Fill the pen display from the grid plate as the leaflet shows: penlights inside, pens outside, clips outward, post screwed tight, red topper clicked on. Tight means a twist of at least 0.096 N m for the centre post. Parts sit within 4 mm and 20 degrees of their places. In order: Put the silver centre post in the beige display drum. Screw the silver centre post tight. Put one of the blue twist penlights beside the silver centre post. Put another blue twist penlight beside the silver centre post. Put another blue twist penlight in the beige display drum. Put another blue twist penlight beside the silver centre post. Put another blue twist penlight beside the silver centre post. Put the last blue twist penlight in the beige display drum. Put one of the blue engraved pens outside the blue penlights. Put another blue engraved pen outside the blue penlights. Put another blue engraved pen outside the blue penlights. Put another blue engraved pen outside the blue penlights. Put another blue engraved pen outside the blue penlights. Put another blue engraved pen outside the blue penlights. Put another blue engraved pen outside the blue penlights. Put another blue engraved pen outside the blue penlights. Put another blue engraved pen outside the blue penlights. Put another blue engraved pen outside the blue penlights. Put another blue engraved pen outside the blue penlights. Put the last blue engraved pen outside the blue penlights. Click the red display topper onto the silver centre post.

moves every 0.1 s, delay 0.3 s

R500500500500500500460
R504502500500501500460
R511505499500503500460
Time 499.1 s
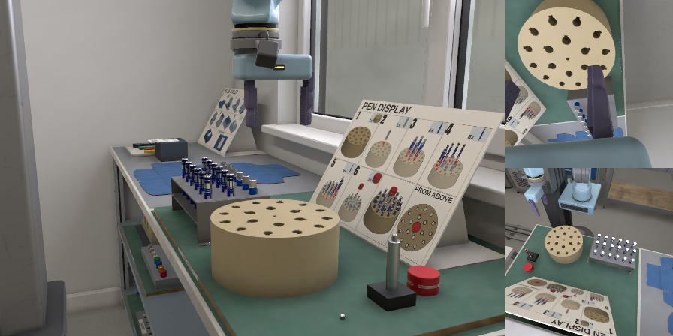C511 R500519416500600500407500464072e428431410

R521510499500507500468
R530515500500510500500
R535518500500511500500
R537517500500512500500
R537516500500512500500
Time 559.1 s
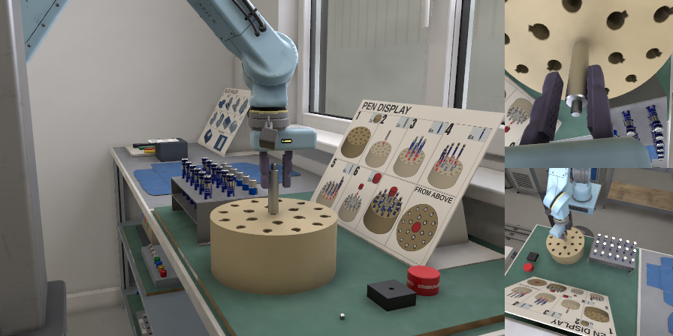C511 R506548446500600500402500481025e448443424

R500500500
R500500500500503500500
R500500501500511500500
R500500501500517500500
R500500501500520500500
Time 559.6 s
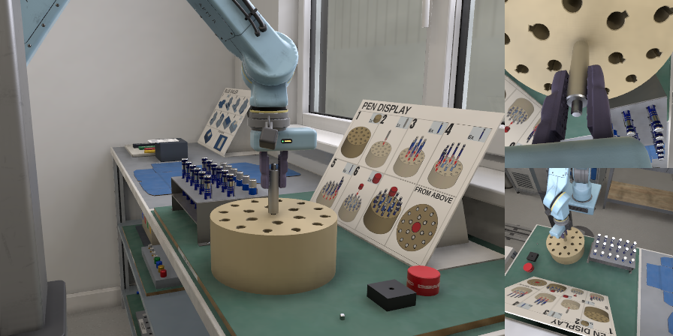C511 R506548446500600500402500481017e448443424

R500500501500520500500
R500500501500519500500
R500500501500519500500
R501500501500520500500
R501500501500517500500
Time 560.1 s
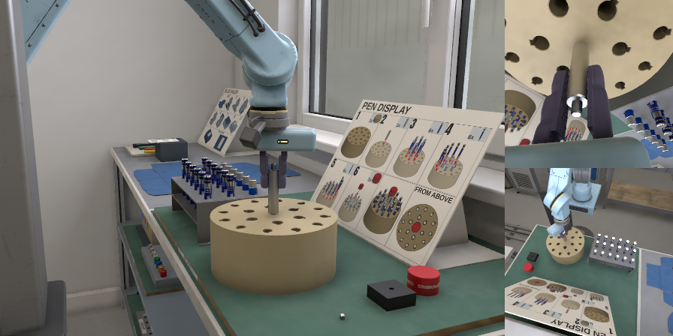C511 R506548446500600500401500514017e447443426

R500500501500512500500
R500500500500508500500
R500500500500507500500
R500500500500507500500
R500500500500506500500
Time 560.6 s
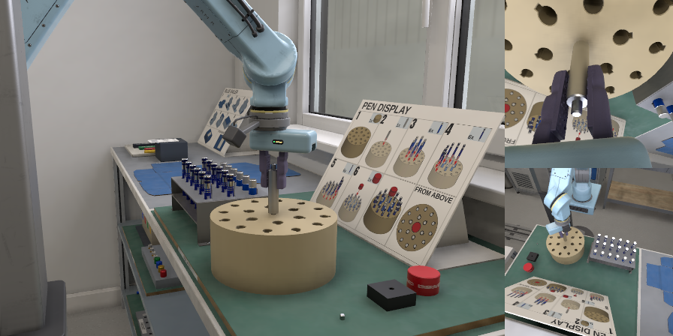C511 R506548447500600500410500543017e446444429

R500500500500508500500
R501500501500514500500
R501500501500516500500
R501500501500512500500
R501500500500508500500
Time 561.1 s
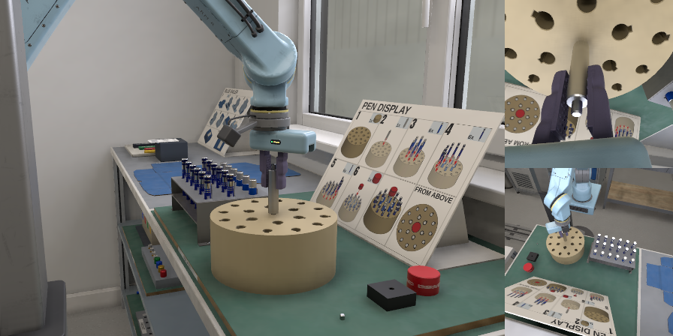C511 R506548447500600500416500554017e446444431

R500500500500506500500
R500500500500506500500
R500500500500506500500
R501500500500509500500
R501500501500514500500
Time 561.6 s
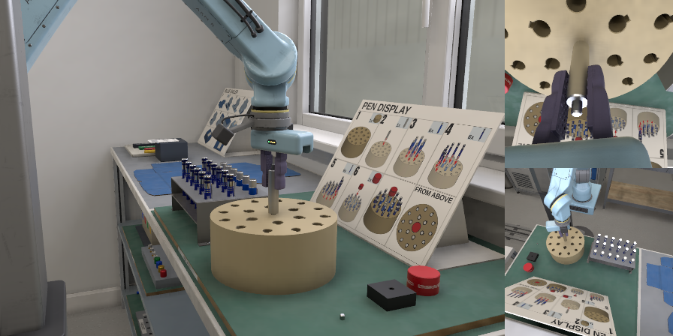C511 R506548448500600500429500571017e445445433

R501500501500518500500
R501500501500519500500
R501500501500519500500
R502500500500519500500
R502500500500520500500
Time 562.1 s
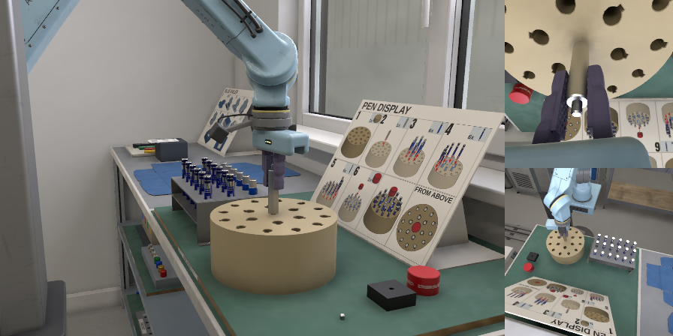C511 R507548448500600500449500586017e444446435

R502500500500519500500
R502500500500520500500
R502500500500519500500
R502500500500519500500
R502500500500519500500
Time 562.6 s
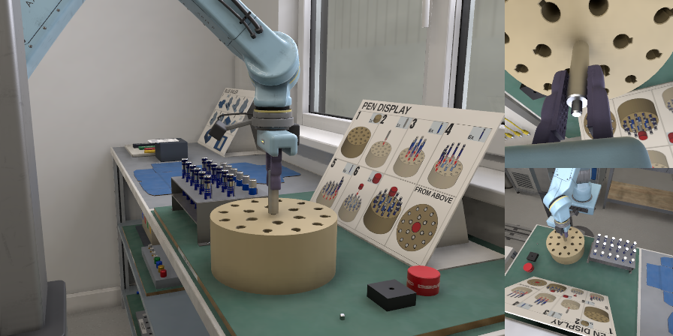C511 R507548448500600500484500599017e443447439

R502500500500520500500
R502500500500519500500
R502500499500519500500
R502500499500519500500
R501500499500519500500
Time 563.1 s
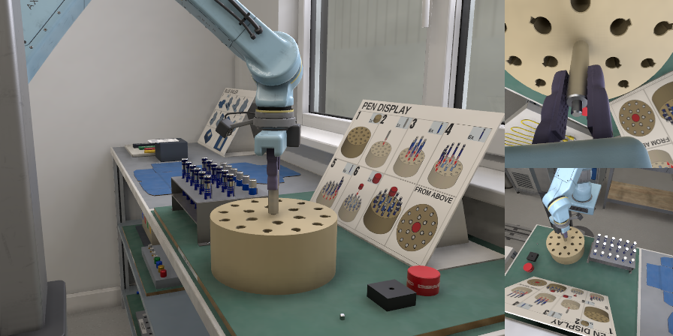C511 R508548448500600500521500598017e442449443

R501500499500520500500
R501500499500519500500
R501500499500519500500
R501500499500520500500
R501500499500519500500
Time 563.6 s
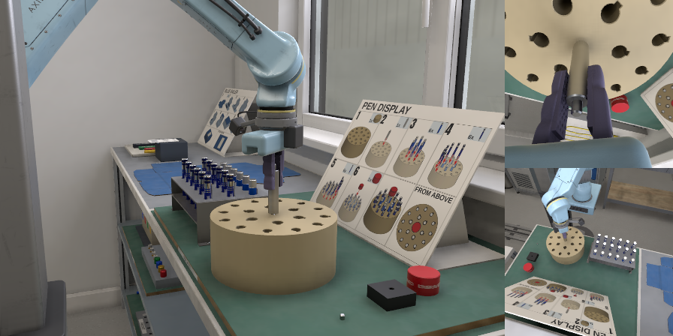C511 R509548448500600500555500584017e441451447

R501500499500519500500
R501500499500519500500
R501500499500519500500
R501500498500519500500
R501500498500520500500
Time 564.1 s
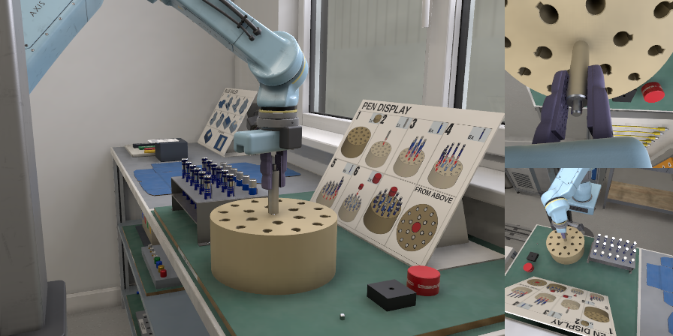C511 R510548447500600500581500558017e440454452

R501500498500520500500
R500500498500519500500
R500500498500519500500
R500500498500519500500
R500500498500519500500
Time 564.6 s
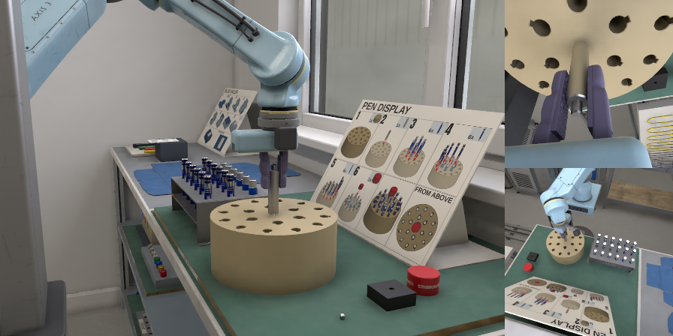C511 R510548447500600500597500525017e440457456

R500500499500516500500
R500500499500509500500
hold
hold
R500500500500500500508
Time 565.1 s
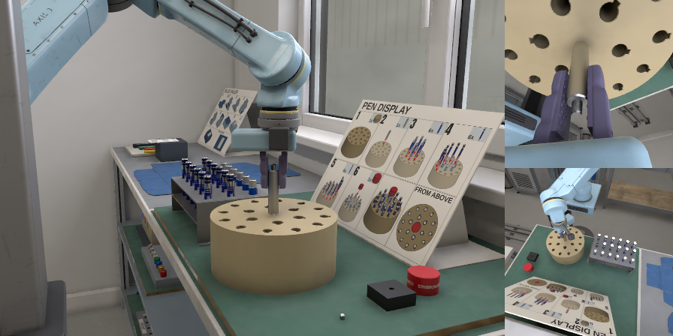C511 R510548446500600500600500492017e439460460

hold
hold
hold
R501500500
R502500500
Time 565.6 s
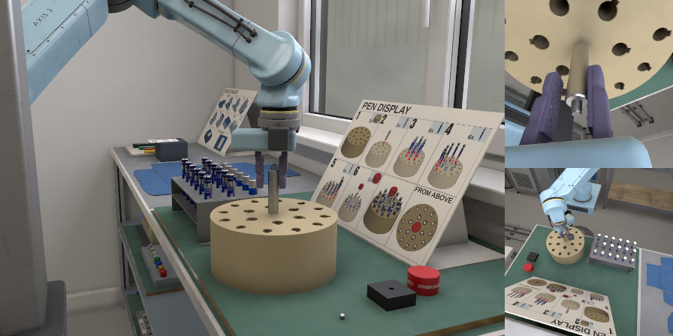C511 R510548446500600500600500491025e439460461

R503500500500497500500
R502500501500489500500
R501500502500480500500
R499499503500471500500
R499499503500466500500
R499500503500464500500
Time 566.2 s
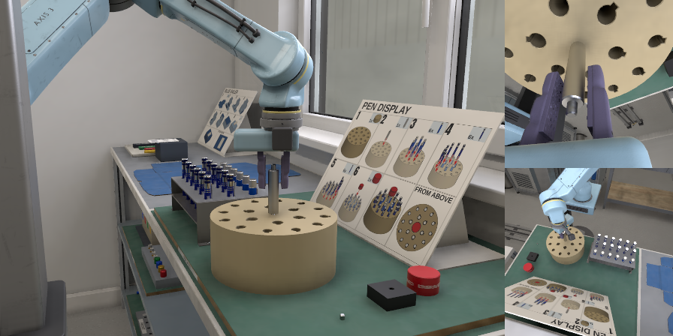C511 R511548446500600500600500503025e439460460

R499500504500463500500
R498499503500463500500
R497499503500462500500
R496500502500463500500
R496500502500463500500
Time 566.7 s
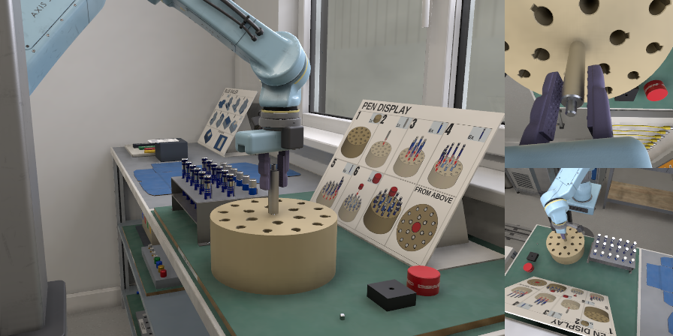C511 R510548448500600500577500564025e441454452

R496500501500463500500
R496500501500463500500
R496500500500463500500
R496500500500463500500
R496500499500463499500
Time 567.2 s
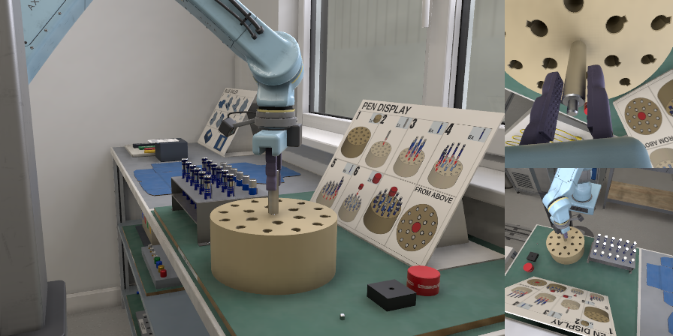C511 R508548449500600500517500599025e443449444

R496500499500464500500
R497499498500463500500
R497500497500463500500
R497500497500463500500
R498500497500464500500
